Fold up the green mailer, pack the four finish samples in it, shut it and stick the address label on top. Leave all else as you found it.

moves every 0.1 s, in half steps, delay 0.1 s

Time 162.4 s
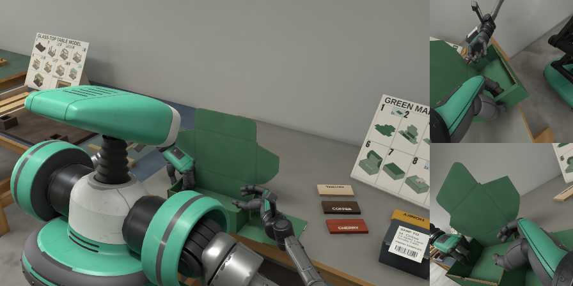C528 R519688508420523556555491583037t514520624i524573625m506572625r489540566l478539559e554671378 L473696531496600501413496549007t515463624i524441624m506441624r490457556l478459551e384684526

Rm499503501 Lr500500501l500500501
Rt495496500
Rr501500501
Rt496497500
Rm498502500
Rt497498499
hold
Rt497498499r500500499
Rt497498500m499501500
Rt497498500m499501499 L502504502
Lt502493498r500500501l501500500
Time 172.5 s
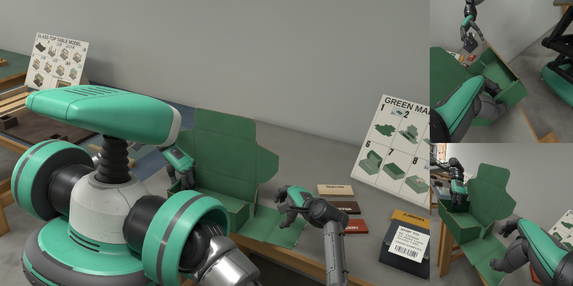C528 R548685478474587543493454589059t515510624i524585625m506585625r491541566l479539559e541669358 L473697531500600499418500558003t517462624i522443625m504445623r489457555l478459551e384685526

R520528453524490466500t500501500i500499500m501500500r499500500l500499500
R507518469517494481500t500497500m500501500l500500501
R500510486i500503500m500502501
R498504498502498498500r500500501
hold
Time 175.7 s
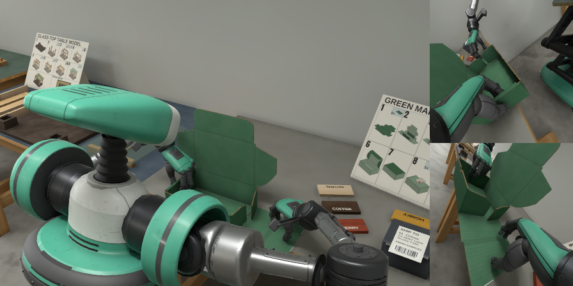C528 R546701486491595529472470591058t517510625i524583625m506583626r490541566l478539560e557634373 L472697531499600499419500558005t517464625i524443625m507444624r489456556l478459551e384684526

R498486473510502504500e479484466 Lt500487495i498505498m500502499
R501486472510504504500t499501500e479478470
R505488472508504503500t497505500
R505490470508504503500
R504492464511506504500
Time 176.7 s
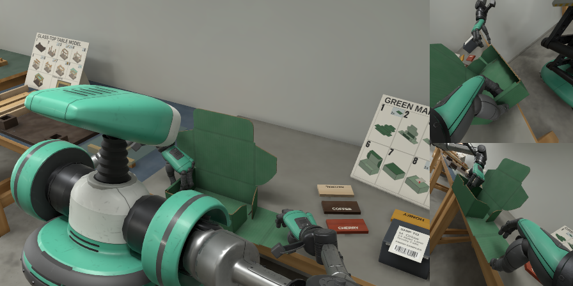C528 R548696470489587548482451585057t515511625i524583625m506583626r490541566l478539560e542633352 L472697531499600499419500558005t517464625i523443625m507444624r489456555l478459551e383684526

R503496470511504504500
R501498484
hold
hold
hold
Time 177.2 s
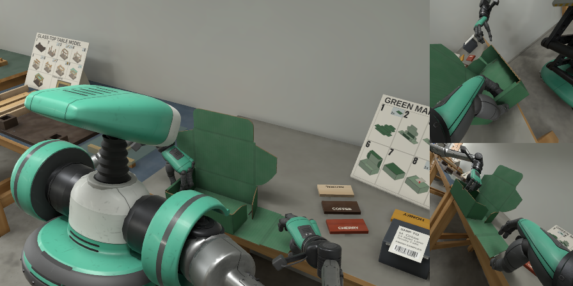C528 R548695466489584553484446583057t515511625i524583625m506583626r490541566l478539560e536637347 L472697531499600499419500558005t517464625i523443625m507444624r489456555l478459551e383684526

Lt501487496
Lt501493498i500503499m500501500
L500502502t500499500i500501500m500501500
L500500500t500501500i500499500m500499500
L500498500t500501500i500498500m500498500
L500492500t500499500i500500499m500499500
L500482502t500500499i499500500
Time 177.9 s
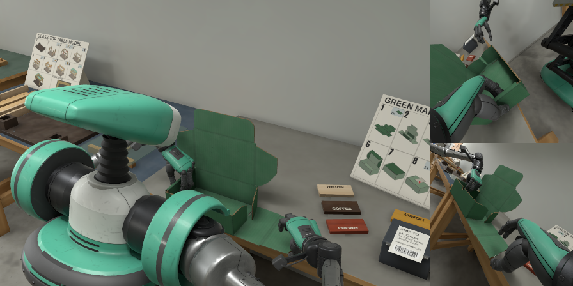C528 R548695466489584553484446583057t515511625i524583625m506583626r490541566l478539560e537637348 L472697531499600499418500558009t518466625i523441625m507442624r489457556l478459551e384684526

L500462500t499506499i500495500m500494500r500500501l500500501
L500436500t498514499i500487501m500488501r501502503l500500503
L500428498t498511500i501489500r501503504l500501503
L500440498t499506500i501494500m500494501r500501504l501502505
L507462497498500498500t499498500i501501500m500501501r500501503l501501503
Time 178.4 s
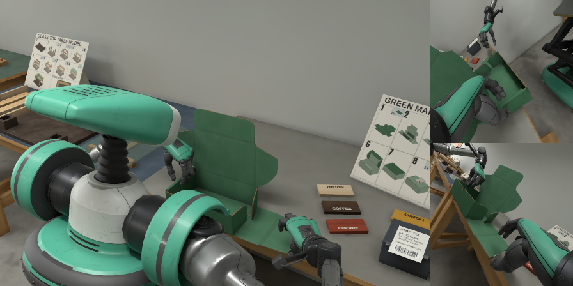C528 R548695466489584553484446583057t515511625i524583625m506583626r490541566l478539560e537637348 L472684531499600499418500558031t516477624i523430625m507431625r490459559l478459554e388679530

L519482493497498493500l500500503
L537496484496494489500t499493500i500504500m500504500r500501505l501500504
L557500473495488481500i500505500m500505500
L566504469494488477500t500495500i500505500m500506500
L564514470493488479500t500496500i500505500m500505500
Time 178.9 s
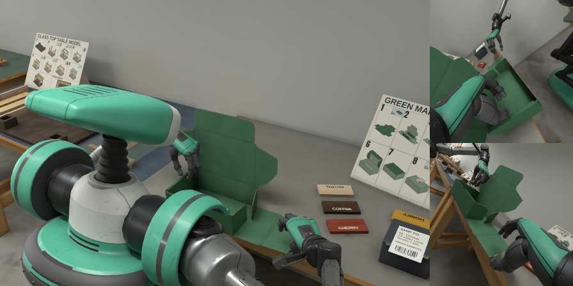C528 R548695466489584553484446583057t515511625i524583625m506583626r490541566l478539560e537637348 L482680527510599496416511553020t515470624i524435625m507436626r490460565l479461560e393683529

L550534478495492483500t501500500i500501500m500501500
L530558491498494489500t500495499i500503499m499503499r500500499l500500499
L514576500t500499500i500502500m500502500r500499500
L506582503t500498499m500502499
L502576502t500495499i499503500m500503499r500500499l500500499
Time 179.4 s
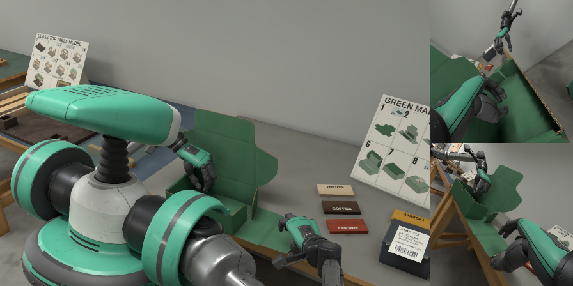C528 R548695466489584553484446583057t515511625i524583625m506583626r490541566l478539560e537637348 L491693523519598493415520548012t515466624i524439625m506440625r490460565l479461559e391690523

L502564502t500499500i500501500m500501500r500500501l500501500
L502548500t500497499i500502499m500502499r500500499
L500532500t500502501i501499500m500498501r500500501l500500501
L498524500
Lt500506503
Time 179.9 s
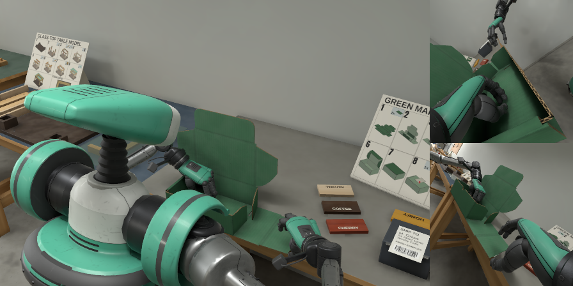C528 R548695466489584553484446583057t515511625i524583625m506583626r490541566l478539560e537637348 L491704524520598494415521548004t515460622i524441625m506442625r490460566l478461560e389693520

Lt500508503
Lt500510503
Lt500511503
R499494508t500497500i500502500m500503500e500510502 Lt500512504
R492478523500498500500e505516505 Lt500513504
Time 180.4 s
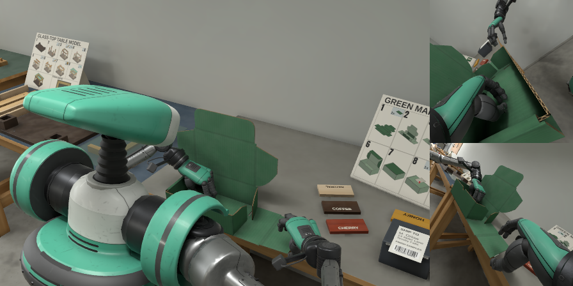C528 R548695466489584553484446583057t515511625i524583625m506583626r490541566l478539560e537638348 L491704524520598494415521548005t515460622i524440625m506440625r490460566l478461560e389693520

R484458546502496500500t500495500i500505500m500505500e520514515 L502520500t501514504
R475438567502496500500t500494500i500506500m500507500e535506530 Lt501515504
R464438579502496500500t500496500m500505500e547506544 L500520502t501516503
R457450586t500493500i500506500m500507500 Lt500516503
R458470582t500495500m500504500 L498520502t500517503
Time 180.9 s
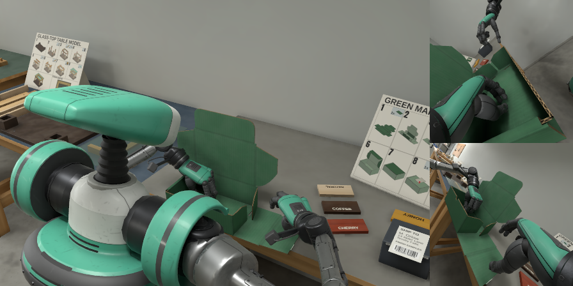C528 R542683480487584553481445581072t515504625i524590625m506591626r490541566l478539560e546640356 L492704524520598494415521548006t515461623i524440625m506440625r490460566l478461560e389693520

R460486568502500502500t500494500i500505500m500505500 Lt500518504
R462496556 Lt500519504
R463500553504500501500t500497500i500503500m500503500
R464502557504502501500i500503500m500502500 Lt500520503
R465504561i500502500m500502500 Lt500521503
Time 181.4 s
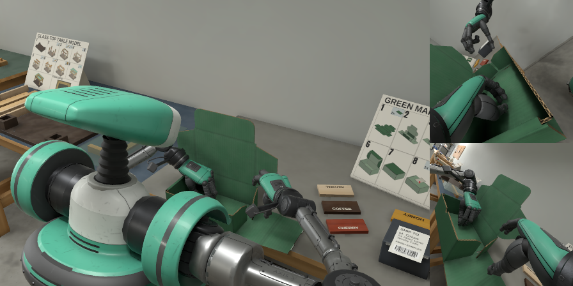C528 R531680496486583555481444580085t515496625i524597625m506597626r490541566l478539560e557644371 L492704523520598494415521548007t515462624i524440625m506440625r490460566l478461560e389693520

R474502558t500499500 Lt500522503
R488502549
R500500536 Lt500523503
R506500527 Lt500523503
R505500517 Lt500524503
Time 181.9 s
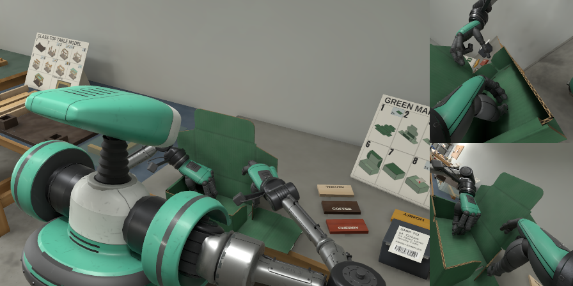C528 R527680508487582555482443580088t515495625i524598625m506598626r490541566l478539560e561652383 L492704523520598494415521548008t515463623i524440625m506440625r490460566l478461560e389693520

hold
Lt500524504
Lt500525504
hold
Lt501526503
R501502504 L495520503
Lt501526503
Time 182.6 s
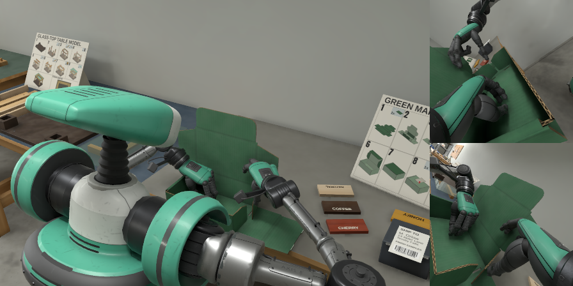C528 R528680510487582555482443580088t515495625i524598625m506598626r490541566l478539560e562653383 L492704523521598494415521548009t515464623i524440625m506440625r490460566l478461560e389693520

R501502506
hold
hold
R500500502
R500500500
R502498488500492500500
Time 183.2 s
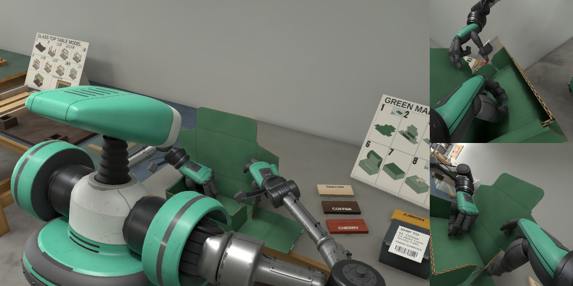C528 R528680510487582555482443580088t515495625i524598625m506598626r490541566l478539560e562653384 L492704523521598494415521548009t515464623i524440625m506440625r490460566l478461560e389693520

R506494475500482500500
R510490465500478500500 Lt501526504
R505492460500476500500
R501496460500474500500
R499496459500472500500
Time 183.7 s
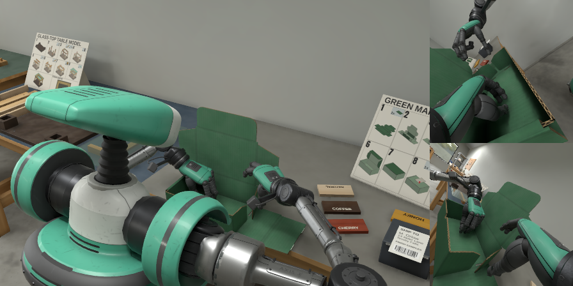C528 R529679500477582552467443575088t515495625i524598625m506598626r490541566l478539560e559648376 L492703523521598494415521548009t515464625i524440625m506440625r490460566l478461560e389693520

R490502450500466502500 Lt501527502
R475512431502458502500
R463522421504452503500
R457526420504452503500
R461532433502458502500 Lt501526502
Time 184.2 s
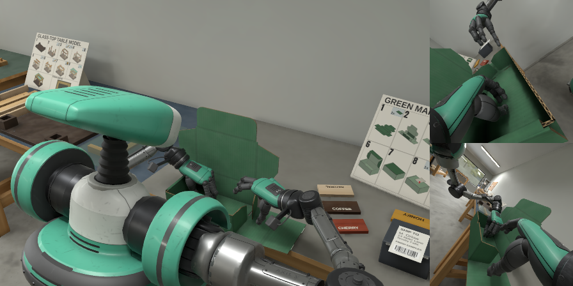C528 R521682482460581543444441558088t515495625i524598625m506598626r490541566l478539560e556643369 L492704523521598494415521548009t515465624i524440625m506440625r490460566l478461560e389693520

R468542452500470502500
R474554475498480502500
R481562493
R489558504 Lt502526503
R498540514 Lt502526504
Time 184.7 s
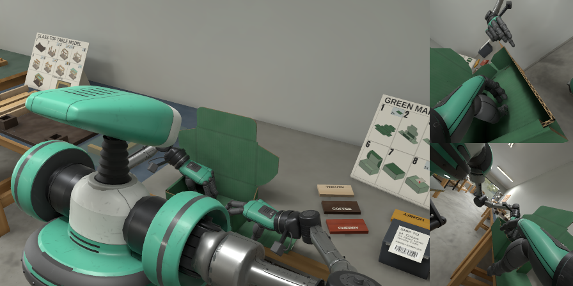C528 R515695476452580537436440548088t515495625i524598625m506598626r490541566l478539560e557646371 L492704523521598494415521548010t515465623i524440625m506440625r490460566l478461560e389693520

R503520517
R505508517 Lt502525504
R506502513
hold
hold
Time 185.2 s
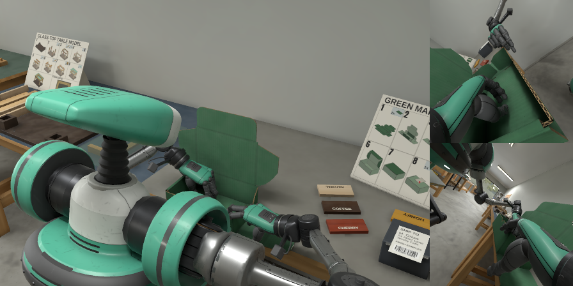C528 R516697479452580536436440548088t515495625i524598625m507598626r490541566l478539560e558649373 L492704523521598494415521548009t515465624i524440625m506440625r490460566l478461560e389693520

hold
R501500504
R503500507m498501500
R503500509m498501499
R503500509
R503500507
Lt502525503
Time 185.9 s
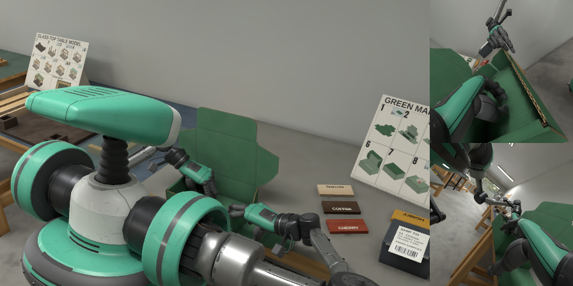C528 R517697479453580536436440548088t515495625i524598625m507598625r490541566l478539560e558650374 L492704523521598494415521548009t515465624i524440625m506440625r490460566l478461560e389693520

hold
hold
R504498490
R508496477t500502500i500498500m499498501
R516492468500504500500t501503501m500497501l500500499
R522490467498508500500t501510502i500495501m501493501r500500498l501500498
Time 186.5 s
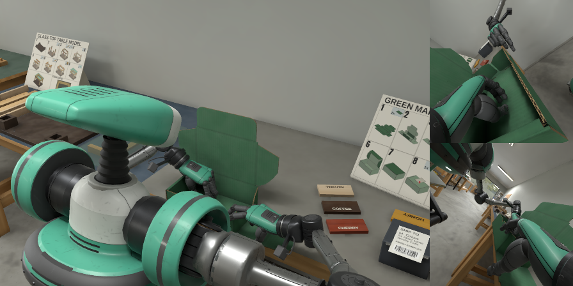C528 R519696475453580537436440549085t515497625i524597625m506597625r490541566l478539560e557646370 L492704523521598494415521548009t515465623i524440625m506440625r490460566l478461560e389693520

R526490468498508500500t500500499i500500499m501500500r500499500l501500500e480472464 Le493504495
R538486466498512500500t500501500i500498500m500499500e473484455
R562476460498524500500t500496499i500499500m500498500r500500501l500500501e454484435 Lt501524503
R580474459494538497500t500502499i500494500m500495500e441482427
R580478471494550497500t500506499i500495500e440484437
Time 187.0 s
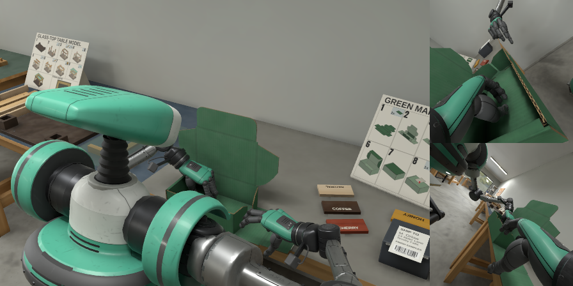C528 R532692465462582543446442561078t515499625i524593626m506593626r490540566l479539560e547640357 L492704523521598494415521548009t515465623i524440625m506440625r490460566l478461560e389693520

R574490494494556497500t500509500i500493500m500495500e448496449
R570510518494558499500t500504500i500495500m500495500e467514468
R562534531496552497500t500504500i500495500m500495500e488528488 Lt502524504
R542566529496536497500t500503500i500496500m500495500e506538503
R518582525498520498500t500503500e516548515
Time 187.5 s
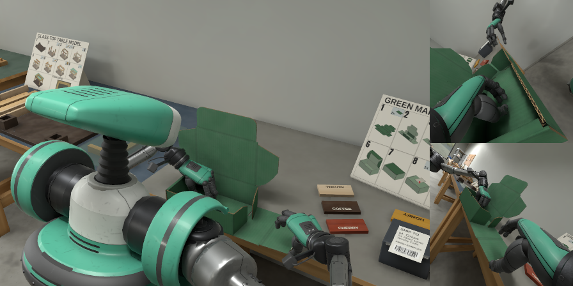C528 R549697468484584552478446581062t515508625i524584625m506585626r490540566l479539560e540644350 L492704523521598494415521548009t515464624i524440625m506440625r490460566l478461560e389693520

R495574528e521542520
R480548535t500509500i500495500m500496499r500500498l500500498e524524524 Le495508495
R471522540t500502500i500500499m500499500r501500500l501500500
R468504543i500501500r500500501
R471500538m500502500r500500501l500500501
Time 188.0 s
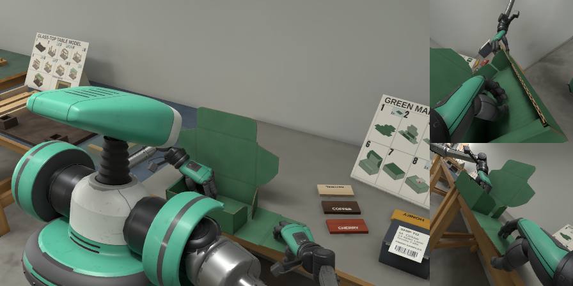C528 R545708477487584552480446582054t515512625i524582625m506582626r491540566l479539559e546649357 L492703523521598494415521548009t516464624i524440625m506440625r490460566l478461560e389694521

R479496529
R487486516
R495470507500498500500 Lt501525502
R495450505500492500500
R489432506498484500500
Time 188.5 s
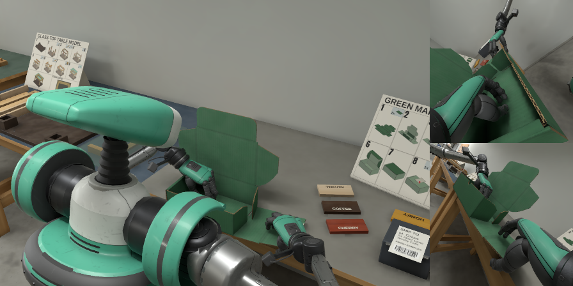C528 R542702480485584552478446581058t516510625i524583626m506583625r490540566l478539560e548648358 L492704523521598494415521548009t515465623i524440625m506440625r490460566l478461560e389694520

R480416513498476500500t499501500
R468410519496466497500
R456412531492458497500t498501499
R444422541489454494500 Lt501522503
R433432548487452492500
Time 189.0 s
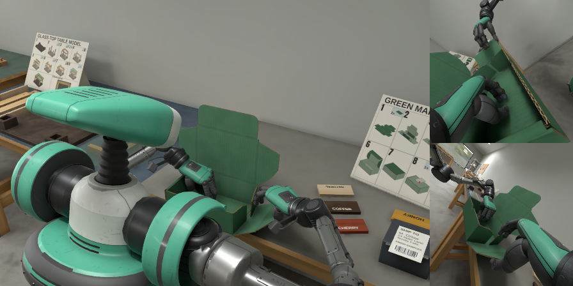C528 R532681485473587542453450573058t515510624i524583626m506583625r490540566l478539560e554645367 L492704523521598494415521548012t515467623i524440625m506440625r490460566l478461560e389694521

R425444550488454490500 Lt501520503
R422458552489458490500
R429472549493468493500t500503500e530478600 Lt501519504
R445484539495478495500
R463492526496488497500t500503501 Lt501518503
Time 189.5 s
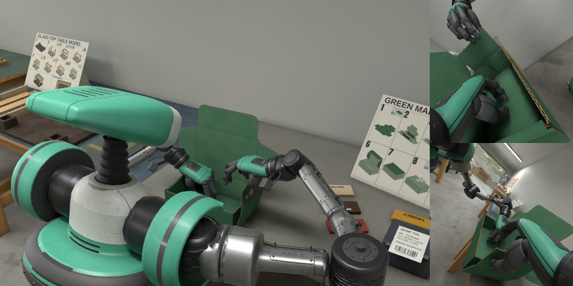C528 R514671496469592525428461557058t514510624i524583626m506583625r490540566l478539560e564640392 L492703524520598494415521548011t516467625i524440625m506440625r490460566l478461560e389693520

hold
R497500506t501503501
Lt501518503
hold
Lt500517503
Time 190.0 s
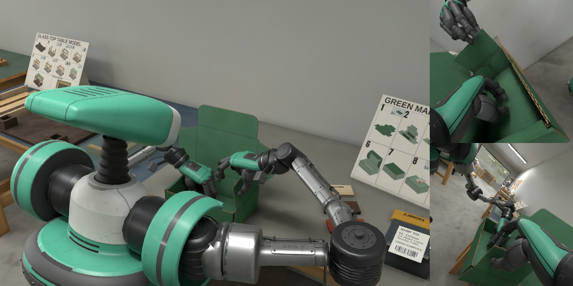C528 R512671498469592523427461556056t515511625i524583626m506583625r490540566l478539560e565640395 L492703524520598494415521548011t515466625i524440625m506440625r490460566l478461560e389693520

hold
R510500500500498500500t500501499
R532500489502496500500 Lt500517502
R563500476503494505500t500499500i500496500m500496500
R596500461505492507500t500504500i500498500m500498500r500500499l500500499 Lt500516502
R614504450505490509500t500508500i500497500m500496500r500500497l501500497
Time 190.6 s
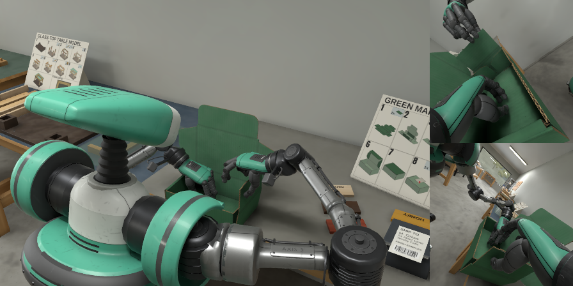C528 R521670494467591524426459553055t515511624i524581626m506581625r490540566l478539560e564642388 L492703524520598494415521548011t515466624i524440625m506440625r490460566l478461560e389693520

R620512449505492509500t500511499i500496499m500496499
R615524455505492509500t500509499i500495499m500495499r500500497l501501497
R606542461505492509500t501509498i500494499m500494499r500500497l501500498 Lt500516503
R590562471503494507500t500505499i500496500r500500497l500500498e503506507 Lt500515503
R570576481501496504500t500499501i500499501m500499501r500500504l500499504
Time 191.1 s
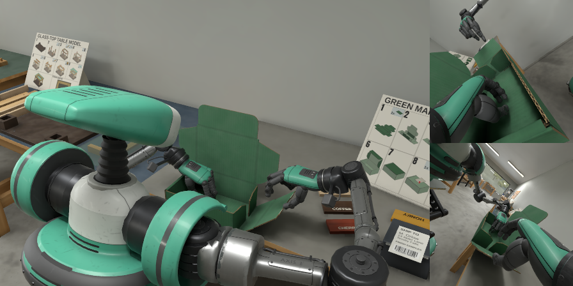C528 R549676481458587527426450545035t516525623i524575624m506575624r490540562l479540556e562645383 L492704524520598494415521548011t515466624i524440625m506440625r490460566l478461560e389693520

R546580494500496502500t499499502i500495501m500495501
R511582506t500500501i500491500m500491501
R485568516500498502500t500503500i500495500m500495500 Lt499515503
R468540521502500502500t500501500i500499500m500500499
R461508524501500504500m500502500
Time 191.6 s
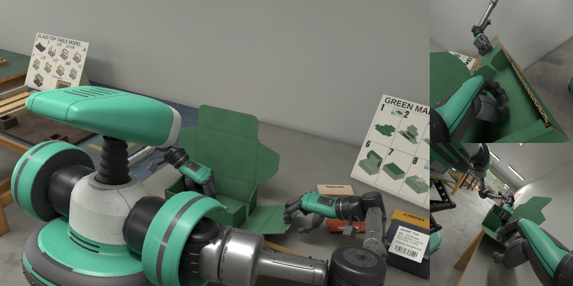C528 R554695481455585526426448543027t515525624i524567625m506567625r490540566l479539560e563648388 L492703524520598494415521548010t515465624i524440625m506440625r490460566l478461560e389694521

R460474524503500505500
R461454526503500505500t500495500i500505500m500505501
R459450528503500507500
R454456531503500509500m500503500
R450466530505500509500t500493500i500507500m500506500e502494511
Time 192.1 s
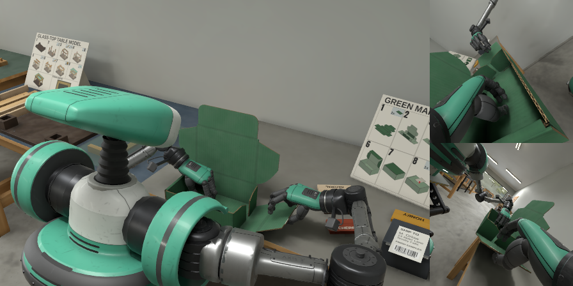C528 R543687487451582528429443541037t515521624i524572625m506573626r490540566l479539560e564647389 L492703524520598494415521548010t515465624i524440625m506440625r490460566l478461560e389694521

R450478530505500507500t500497500i500504500m500503500
R453492529505500507500t500492500i500508500m500508500
R457502527506500511500t500498500i500502500m500502500e502522514
R459510526511500520500t500493500i500506500m500507500e498548512
R463516524514500527500t500497500i500502500m500502500e492574509 Lt499515502
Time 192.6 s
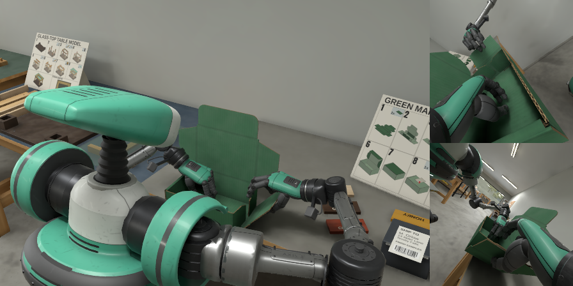C528 R530683495445577533433436538052t515513624i524580625m506580626r490540566l479539560e564651393 L492703524520598494415521548010t515465624i524440625m506440625r490460566l478461560e389693520

R463520524515500529500t500492500i500507500m500507500e484588510
R464522522516502527500t500497500i500502500m500502500e480586511
R468516519511502520500t501498500i500503500m500503500e482560509
R475512514e490536509
R484512511t501502500e495518507
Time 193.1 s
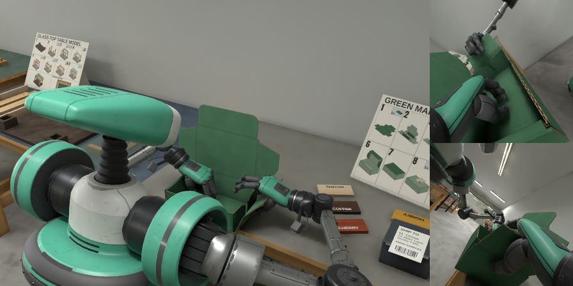C528 R522685500431560542448420530066t515504624i524585625m507586626r490540566l479539560e561668395 L492703523520598494415520548011t514466624i524440625m506440625r490460566l478461560e389693520

Re497510506 Lt500513503
R495510505t500503500
R495510503499498504500 Lt500513503
hold
hold
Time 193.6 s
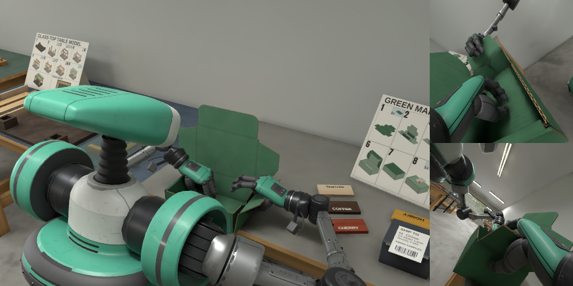C528 R520685500431559542448419529065t515506624i524586625m507586626r490540566l479540560e560669395 L492703523520598494415520548010t515465624i524440625m506440625r490460566l478461560e389693520

Rt499502500
hold
R500508502l501499500
R509506497496500499500t500502500
R520502491495500495500t500502500m500499500e499502492
R535498484491498490500e498502486
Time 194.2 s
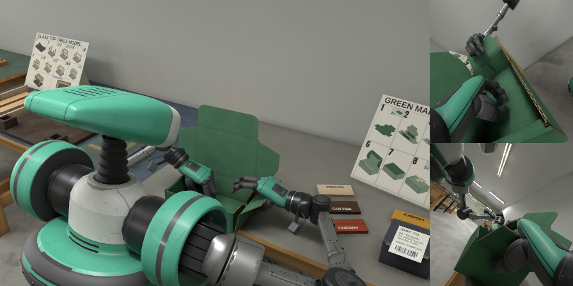C528 R522685499432561541447421530064t515507624i524586625m507586626r490540566l479539560e560668394 L492703524520598494415521548010t515465624i524440625m506440625r490460566l478461560e389693520

R549494476490498488500e499498484
R558486471488500486500e499492482 Lt500514502
R560482468489500484500i500499500e499488482
R565476466487500480500
R565472466487500480500t500502500i500497500m500497500
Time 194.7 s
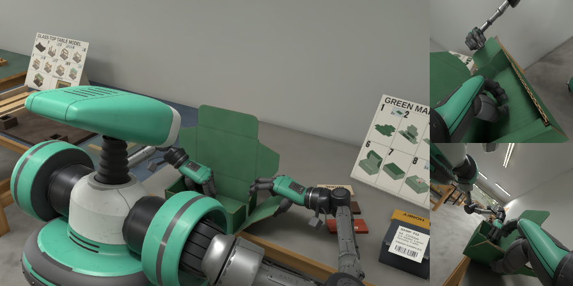C528 R537682491442573535437432537062t515509624i524585625m507585626r490540566l479539560e560666389 L492704524520598494415521548010t515465624i524440625m506440625r490460566l478461560e389693520

R565472466487500480500t500504500i500499500m500498499
R565472464489498480500t500509500i500497500m500496499r500500498l500501498
R565472464489498480500t500505500i500495500m500495500r499500500l500501500
R560474468489500484500t500504500
R546480477490500488500t500503500i500495500m500496500r500500501l500500501
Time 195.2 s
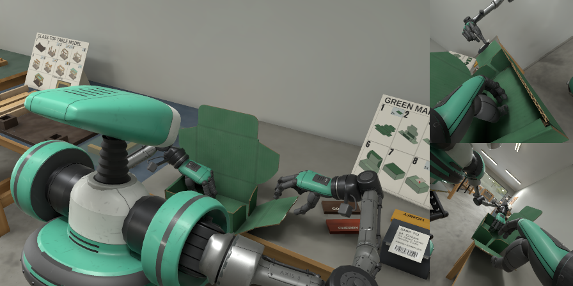C528 R554675481455585527426448543049t515516624i524580626m506579625r490540566l479540559e562658386 L492704524520598494415521548010t515465624i524440625m506440625r490460566l478461560e389693520

R531488487493500491500t500499500i500499500m500499500
Rt500504500i500498500m500498500r500500499
Rt500501500i500497500m500498500r500501500
Rt500503500
Rt500507499i500495499m500496499r500500498l500500498
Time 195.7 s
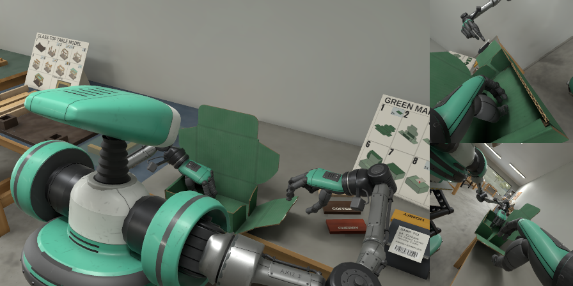C528 R557673478459588525424452544043t515518624i524576626m506576625r490541566l479539559e562657387 L492704524520598494415521548010t515465624i524440625m506440625r490460566l478461560e389693520

R500504502502500502500t500501500i500499500m500499500r500499500l500499500
R497518506505500509500t500498500i500501500m500501500r500500501
R490536509509500518500t500494501i500504501m500503501r500500501
R481552515512500524500t500491500i500507500m500507500
R472556522514500527500t500496500i500503500m500503500e494528501
